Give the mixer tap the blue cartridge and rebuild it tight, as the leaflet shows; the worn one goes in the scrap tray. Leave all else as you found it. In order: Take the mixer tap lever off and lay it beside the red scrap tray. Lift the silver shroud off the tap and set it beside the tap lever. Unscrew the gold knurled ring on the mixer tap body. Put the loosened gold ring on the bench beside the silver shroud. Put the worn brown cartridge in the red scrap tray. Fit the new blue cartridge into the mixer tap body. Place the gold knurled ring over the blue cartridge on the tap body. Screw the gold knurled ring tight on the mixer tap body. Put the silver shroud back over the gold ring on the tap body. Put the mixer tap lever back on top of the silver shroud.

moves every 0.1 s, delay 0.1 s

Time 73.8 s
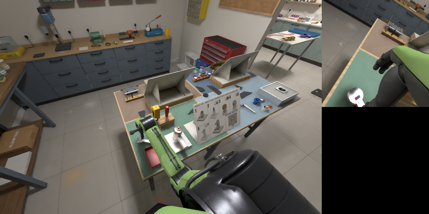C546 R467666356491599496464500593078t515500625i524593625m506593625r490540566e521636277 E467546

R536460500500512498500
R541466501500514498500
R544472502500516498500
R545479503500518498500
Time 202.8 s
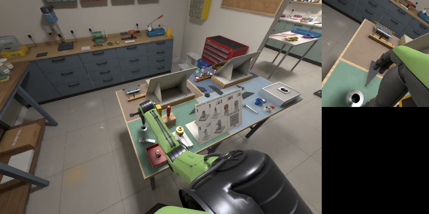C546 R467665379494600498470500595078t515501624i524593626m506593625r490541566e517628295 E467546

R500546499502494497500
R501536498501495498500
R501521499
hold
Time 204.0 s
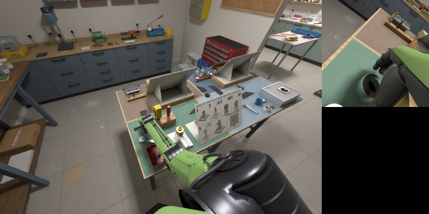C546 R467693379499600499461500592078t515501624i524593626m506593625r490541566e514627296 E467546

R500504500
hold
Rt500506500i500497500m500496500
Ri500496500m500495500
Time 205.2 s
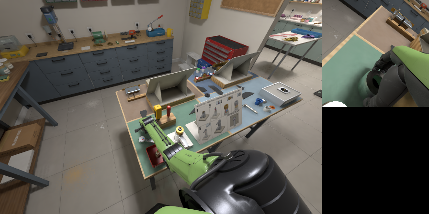C546 R467697379499600500460500592055t515513624i524584626m506581625r490541566e513626297 E467546

Rt500499500i500495500m500501500
Ri500495500
R500499500t500506499i499497499m500496499
R500493500t501524496i499491498m500488497r500500498
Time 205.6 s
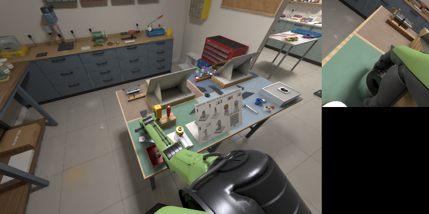C546 R467697379499600500460500592053t515512624i524579626m506581625r490541566e513626297 E467546

R500486500t503539490i498484497m500482495r500500497
R500481500t504541487i498481496m499480494
R501479500500501500500t504541487i498479496m499479494r500500497
R501485500m500478494r500500497
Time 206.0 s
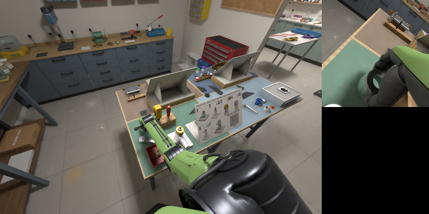C546 R467690380499600500461500592048t515516624i524579625m505579625r490541563e514627296 E467546

Ri498478496
Rr500500497
hold
hold
Ri498479496r500501497
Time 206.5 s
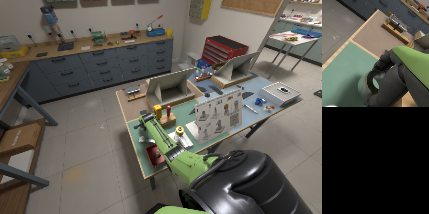C546 R467688380499600500461500592048t515516624i524579625m506579625r490541559e515628295 E467546

hold
R500500501
Rr500501499
hold
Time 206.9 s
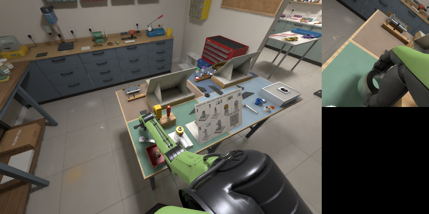C546 R467688380499600500461500592048t515516624i525579625m506579625r490542556e515628295 E467546

hold
R500484499
R500468499500501500500
R501456500500502500500
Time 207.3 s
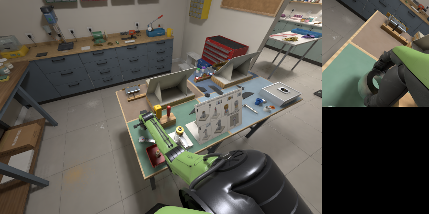C546 R467684380499600500462500592048t515516624i525579625m506579625r490542556e515628295 E467546

R503452500
R505448500500502499500
R506448498499503500500
R509449497499504500500
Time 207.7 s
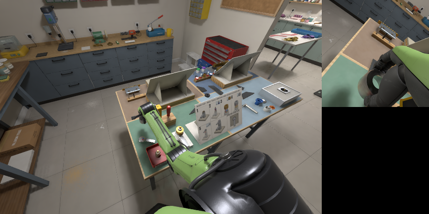C546 R469663380500600500465500593048t515516624i525578625m506579625r490542556e517628296 E467546

R512449496500505500500
R517451494500506499500
R521453492499508499500
R528457490499510499500
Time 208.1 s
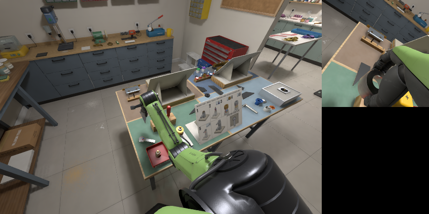C546 R475642377500600500472500596048t515516624i525578625m506579625r490542556e519626299 E467546

R533462489500512499500
R539472487500515499500
R543481486499517499500
R544492485499518499500
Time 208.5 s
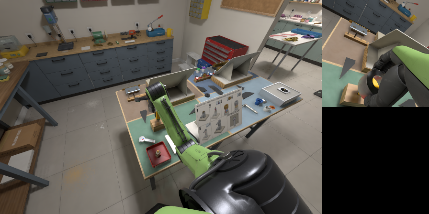C546 R489628372501600500491500600048t515516624i525578625m506579625r490542556e527625303 E467546

R543501485500518499500
R541510485500518499500
R540515486499518499500
R539520487499518499500t505541486i496479496r500501500
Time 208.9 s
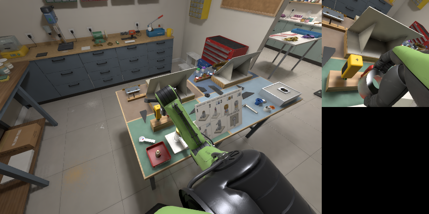C546 R507630365501600500517500599048t515516624i525578625m506579625r490542556e542625301 E467546

R539525488500518499500
R537531488500517499500
R534535489500514499500
R527539490500508499500
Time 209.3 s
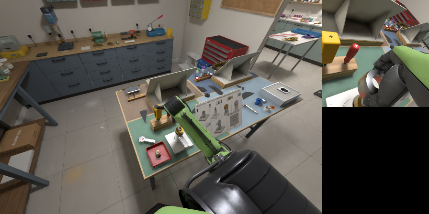C546 R522641360502600499541500591048t517516624i524579625m506579625r490543556e558625293 E467546

R519540492500502499500
R510536495499496500500
R503529497500494500500
R500517499500495500500t502541486
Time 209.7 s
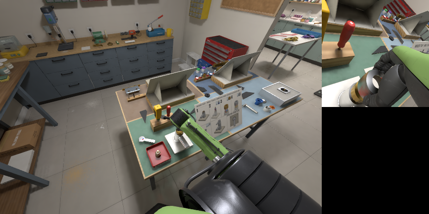C546 R529657357503600499542500591048t517516624i524579625m506579625r490543556e568625284 E467546

hold
R499500500
hold
hold
R500500501501501501500
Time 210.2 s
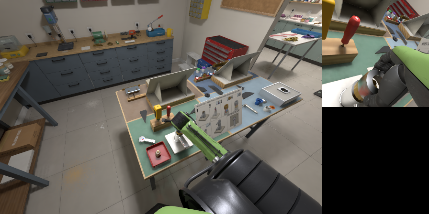C546 R530660357503600499539500592048t517516624i524579625m506579625r490543556e569625282 E467546

R500501503501502502500
R501505503501501501500
R500508501500498500500
R500510500500497500500t501541486
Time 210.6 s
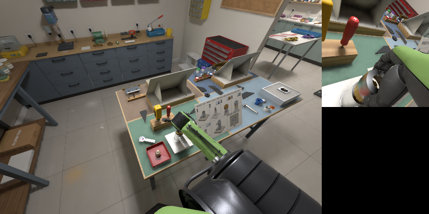C546 R530660358501600500540500592048t516516624i524579625m506579625r490543556e569625282 E467546

R500510500500496500500
R500510500500496500500
R500509500500496500500
R500509500501497500500
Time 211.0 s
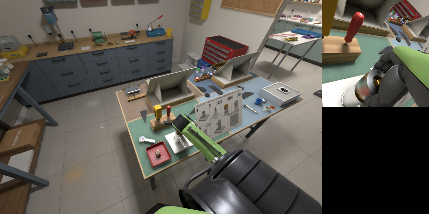C546 R529664358502600500535500594048t514516624i524579625m506579625r490543556e570626280 E467546

R500509501501497500500
R500510501500497500500
R500510500500497500500
R500507500500498500500
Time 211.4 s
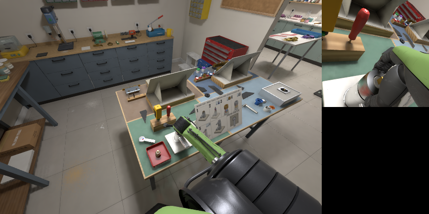C546 R529668358501600500531500595048t514516624i524579625m506579625r490543556e570626279 E467546

hold
Rt505541486
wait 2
R500501500
R498498500
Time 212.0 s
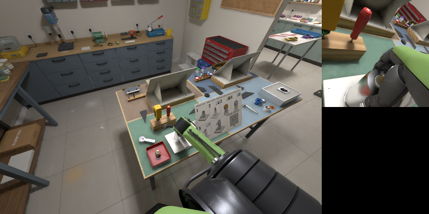C546 R529669358501600501529499596048t514516624i523578625m506579625r490543556e570626279 E467546

R498498500
hold
hold
R498499500
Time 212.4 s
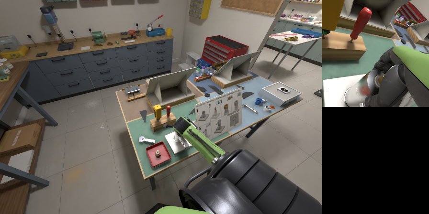C546 R529668358502600500529500596048t514516624i523579626m506579625r490543556e570626278 E467546

R498500500t504532492i499484497m500483495
Rt501511499i500495500m500494499
Rt500499500i500501500m500501500
Rt500498500i499502500m500502500
Rt500497500i499503500m500503500
Rt500497500i500504500m500504500
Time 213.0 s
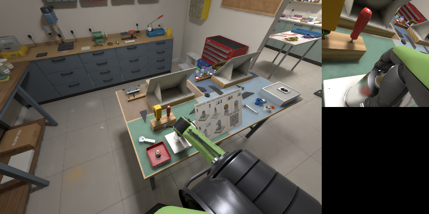C546 R529669358501600500529500596053t513513624i523581626m505582626r490543556e570626278 E467546

Rt501488500i500511500m501512500r500498504
Rt501488500i500511500m501512500r500497506
Rt501492500i500506500m501506500r500497507
Rt501498500r500499506
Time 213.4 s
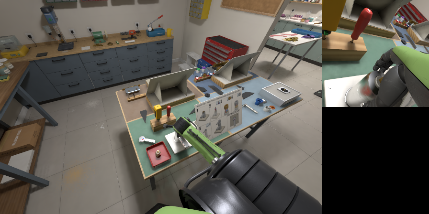C546 R529668358501600500529500596075t514502624i523592626m506593626r490541560e570626278 E467546

R500498500m500498500r500500504
R500487500500504500500
R501475500501506499500t500501500i500498500m500498500r500500501
R500472500502503498500t500505501i500499500
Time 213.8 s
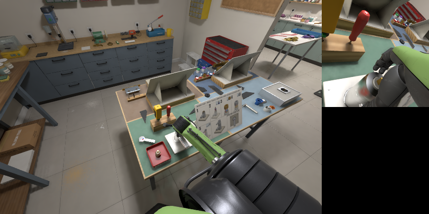C546 R529665358501600500533499595075t515502624i523592626m506592626r490540565e570626279 E467546

R497473500502498497500t500501500
R485471499501495499500t500505500i500499500m500498499
R471468499501494502500t501510500i500496500m500495499r500500497
R459472499499492504500t500498500i500500499m500501500r500500501
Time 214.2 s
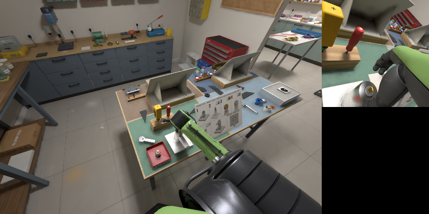C546 R525653358503600503530496595069t515506625i523590626m506589625r490540566e569625283 E467546

R453478500498490505500i500501500m500502501r500500501
R450485500498489507500
R449491499498489508500m500501500
R448497499498488508500
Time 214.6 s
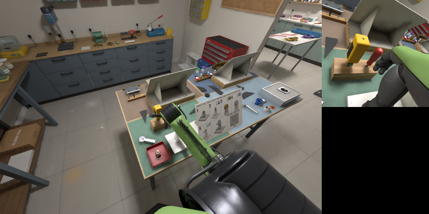C546 R505644358494600501516500599072t515504625i523590626m506591626r490540566e553630286 E467546

R448503500498487508500
R449512500498488507500
R452520500499489507500
R457529500500490507500
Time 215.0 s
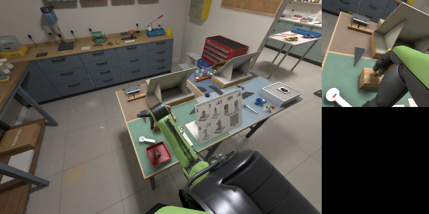C546 R484647358484599495498504600073t515503625i523590626m506591626r490540566e534634285 E467546

R463535499500491506500
R471543498501493504500
R478548497501494504500
R485551498502496503500
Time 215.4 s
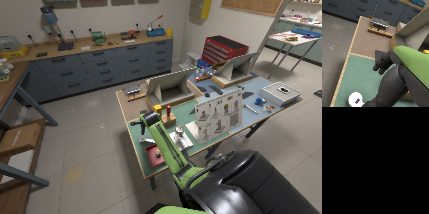C546 R469663358478597493485503599073t515503625i523590626m506591625r490540566e524636279 E467546

R491550499502497502500
R496545499502498502500
R500536498502499501500
R502520498
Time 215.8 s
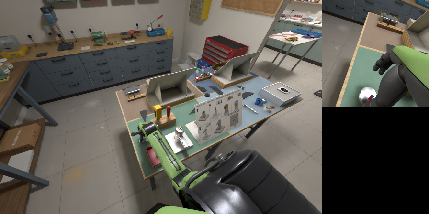C546 R465682357476597495481501598073t515503625i523590626m506591625r490540566e523637275 E467546

R501507499
hold
hold
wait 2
R501500500
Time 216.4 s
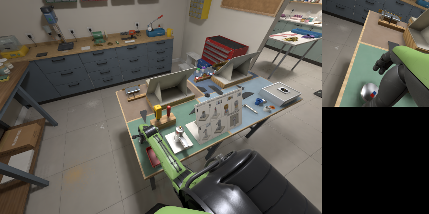C546 R465685357476597495481500598073t515503625i523590626m506591625r490540566e523637274 E467546

hold
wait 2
R501513503
R502525505500501500500
R502528503
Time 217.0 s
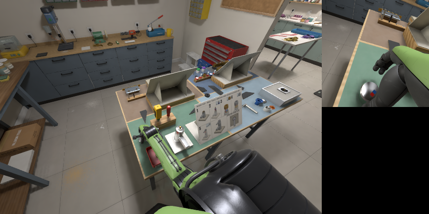C546 R465689358476597495481500598073t515503625i523590626m506591625r490540566e523637274 E467546

R501522501
R500512500
hold
R500500500
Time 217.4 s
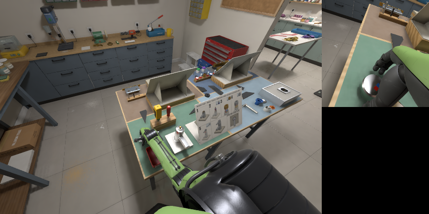C546 R466696358475597495481500598073t515503625i523590626m506591625r490540566e522637276 E467546

Rt500502500i500498500m500496500
Rt500503500i500497500m500495500
Rm500495500
Rt500503500i500497500m500495500
Rt500503500i500497500m500495500
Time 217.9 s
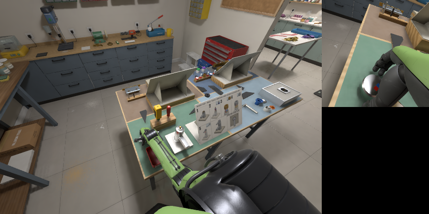C546 R466696358475597495481500598067t515505625i523588626m506586626r490540566e522637276 E467546

Rt500503500i500497500m500495500
Rt500503500i500496500m500495500
Rt500503500m500495500
Rt500503500i500496500m500495500
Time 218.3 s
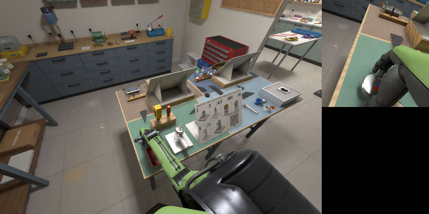C546 R466696358475597495481500598059t515508625i523584626m506580626r490540566e522637276 E467546

Rt500504500i500496500m500495500
Ri500496500m500495500
Rt500504500i500495500m500495500
Rt500504500i500495500m500494500
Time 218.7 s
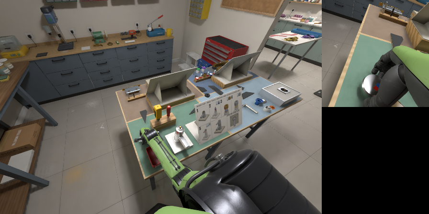C546 R466696358475597495481500598049t515512625i523579626m506574626r490540566e522637276 E467546

Rt500504500i500494500m500499500
Rt500499500i500494500
Ri500494499
Rt500502499i500498499m500498499
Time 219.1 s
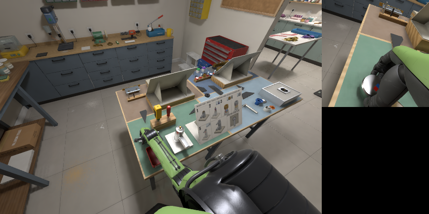C546 R466696358475597495481500598044t515514625i523573626m506573626r490540566e522637276 E467546

Rt501519497i500493498m500491497r500500499
R500499500t503535492i499487497m500484495r500500497
R500493500t504543486i498480494m499480492
R500487499r500500497
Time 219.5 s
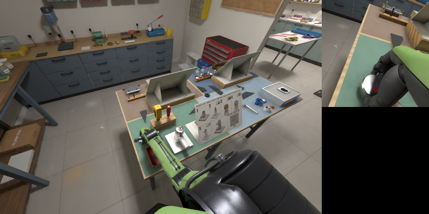C546 R466696358475597495481500598041t515515624i524571625m506571625r490540565e522637276 E467546

R500480499t503535490i498482495m499482493r500500497
R500478499t503531492i498483496m500483494
R500485499t503535490i498481495m500481493r500500497
Rt504540487i497479494m500480492r500501497
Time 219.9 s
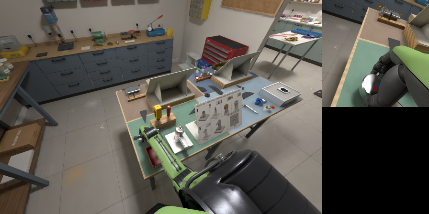C546 R466689358475597496482500598040t515516624i524572625m505570625r490540561e523637275 E467546

Rt504542486i497478494m500479492
Rr500501497
Rr500501498
hold
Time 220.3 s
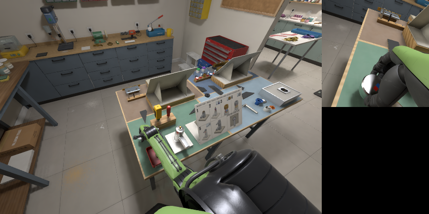C546 R466688358476597495482500598039t515516624i524571625m506570626r490541558e524637274 E467546

R499499500
Rm499479491r500501499
hold
hold
R501484500499502501500
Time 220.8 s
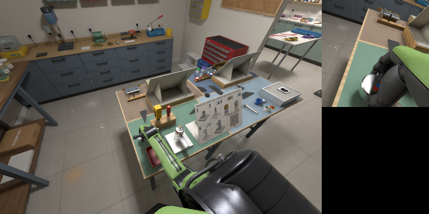C546 R466688358476597495481500598039t515516624i524571626m506570626r490543556e523637275 E467546

R502467500498505502500
R505455501498507503500
R508451501498508503500
R514448501498509502500
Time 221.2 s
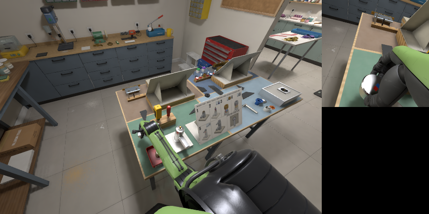C546 R467674358472596495489502599039t515516624i524571626m506570626r490543556e525637275 E467546

R520449500497511501500
R527452499498512500500
R533456499498514499500
R539462500499515498500
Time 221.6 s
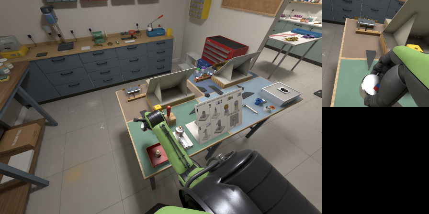C546 R476653358470595498505504600039t515516624i524571626m506570626r490543556e529636279 E467546

R544468501500517498500
R548476500500518497500
R550483499500518496500
R550490500501518496500
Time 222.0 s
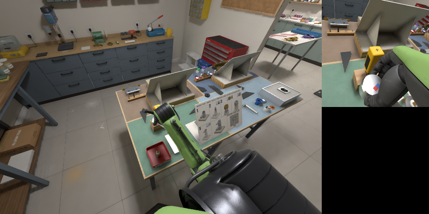C546 R495641358473596505530504595039t515516624i524571626m506570626r490543556e542633285 E467546

R550494501502519496500
R550501500502519495500
R549507499502518495500
R545516499501516496500
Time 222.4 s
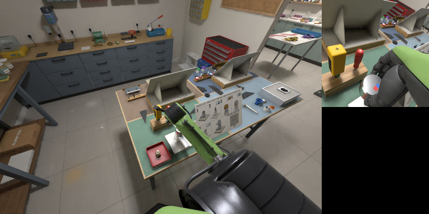C546 R516640358481597513554499584039t515516624i524571626m506570626r490543556e560628287 E467546

R540523500501514498500
R526527500500509500500
R513526500499504501500
R504517500
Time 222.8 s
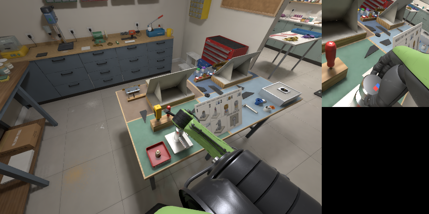C546 R530649358485597517567497574039t515516624i524571626m506570626r490543556e573622284 E467546

hold
R499500500500500500500
hold
hold
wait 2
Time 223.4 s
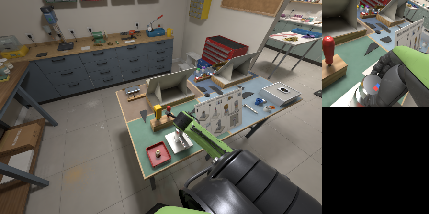C546 R530652358485597516568498574039t515516624i524571626m506570626r490543556e574623282 E467546

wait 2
R500500500
R501501500
R501505501
R501509501500500501500
R500511500499500501500
R500511500
